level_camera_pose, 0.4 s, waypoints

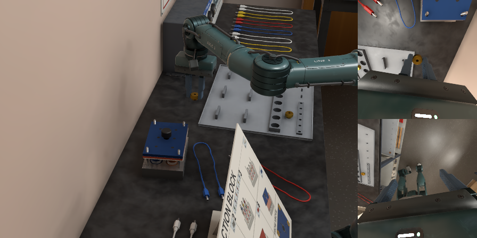R 781 562 1644, 0 100 0, 94 0 35, 110. L 60 757 1378, 0 100 0, -95 0 32, 25. Base. Camera 889, 1 52 85, 100 -2 0
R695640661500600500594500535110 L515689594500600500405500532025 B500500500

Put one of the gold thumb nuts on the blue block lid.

L495689577499600500400499500019
